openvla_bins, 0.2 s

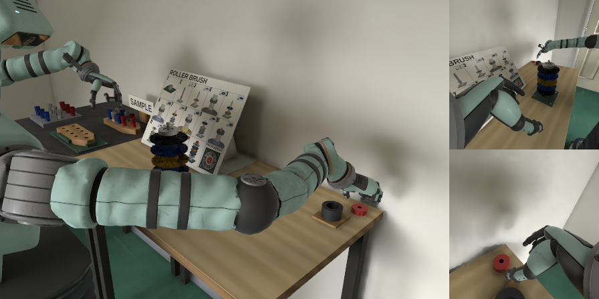R 338 119 918, 21 54 81, 93 15 -34, 37, tips 13 5 105, 13 73 106, 5 37 62. L -348 -131 1103, 10 95 -28, -99 6 -15, 41, tips 12 -2 104, 12 -76 106, 5 -37 62. Base. Camera 537, 0 -92 -39

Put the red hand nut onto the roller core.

130 133 137 128 128 128 118 128 128 128 128 128 128 128 128 128 128 128 128 128 128 128 131 128 128 128 128 128 128 128 128 128 128 128 128
